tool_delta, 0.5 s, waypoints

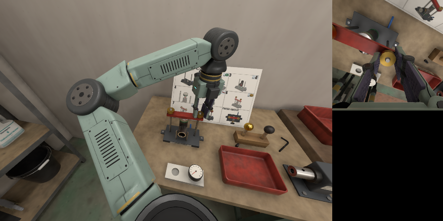R 137 316 346, 0 100 1, 97 0 23, 29. Base. Head 11 41. Camera 484, 0 66 75, 100 0 0

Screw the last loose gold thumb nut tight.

R500500500500500537471 B500500500
